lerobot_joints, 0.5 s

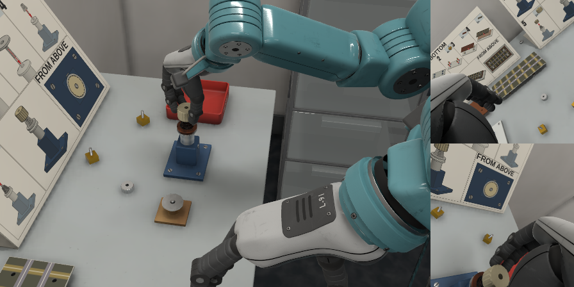R joints 27 8 -19 97 -20 -101 62, 512 -257 119, 0 0 -100, 62 -79 0, 27, tips 16 25 124, 25 65 126, 7 70 125. L joints 16 0 -22 139 -11 -115 16, 387 135 228, 0 0 -100, -100 0 0, 96, tips 15 12 123, 21 -106 124, 4 -106 125. Torso joints 367. Base. Camera 427 378 614, 4 -75 -66, -100 -7 1
{"right_j1.pos": 27.1, "right_j2.pos": 8.2, "right_j3.pos": -19.0, "right_j4.pos": 97.3, "right_j5.pos": -20.3, "right_j6.pos": -101.3, "right_j7.pos": 62.1, "right_grip.pos": 29, "right_thumb_x.pos": 15.5, "right_thumb_y.pos": 24.9, "right_thumb_z.pos": 124.2, "right_index_x.pos": 24.5, "right_index_y.pos": 64.8, "right_index_z.pos": 125.6, "right_middle_x.pos": 6.7, "right_middle_y.pos": 69.8, "right_middle_z.pos": 124.9, "left_j1.pos": 16.4, "left_j2.pos": -0.5, "left_j3.pos": -22.5, "left_j4.pos": 139.2, "left_j5.pos": -10.8, "left_j6.pos": -115.3, "left_j7.pos": 15.7, "left_grip.pos": 100, "left_thumb_x.pos": 15.1, "left_thumb_y.pos": 12.0, "left_thumb_z.pos": 123.1, "left_index_x.pos": 21.2, "left_index_y.pos": -105.7, "left_index_z.pos": 124.2, "left_middle_x.pos": 4.1, "left_middle_y.pos": -106.2, "left_middle_z.pos": 125.3, "t1.pos": 367.0, "forward.pos": 0.0, "left.pos": 0.0, "turn_left.pos": 0.0}

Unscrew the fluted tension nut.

{"right_j1.pos": 23.5, "right_j2.pos": 31.5, "right_j3.pos": -19.4, "right_j4.pos": 103.6, "right_j5.pos": 29.3, "right_j6.pos": -73.0, "right_j7.pos": 12.4, "right_grip.pos": 6, "right_thumb_x.pos": 16.6, "right_thumb_y.pos": 41.8, "right_thumb_z.pos": 120.1, "right_index_x.pos": 23.1, "right_index_y.pos": 56.4, "right_index_z.pos": 122.5, "right_middle_x.pos": 5.8, "right_middle_y.pos": 60.6, "right_middle_z.pos": 122.5, "left_j1.pos": 16.5, "left_j2.pos": -0.4, "left_j3.pos": -22.5, "left_j4.pos": 139.2, "left_j5.pos": -10.8, "left_j6.pos": -115.4, "left_j7.pos": 15.7, "left_grip.pos": 100, "left_thumb_x.pos": 15.1, "left_thumb_y.pos": 12.0, "left_thumb_z.pos": 123.1, "left_index_x.pos": 21.2, "left_index_y.pos": -105.7, "left_index_z.pos": 124.2, "left_middle_x.pos": 4.1, "left_middle_y.pos": -106.2, "left_middle_z.pos": 125.3, "t1.pos": 366.3, "forward.pos": 0.1, "left.pos": 0.1, "turn_left.pos": 0.0}
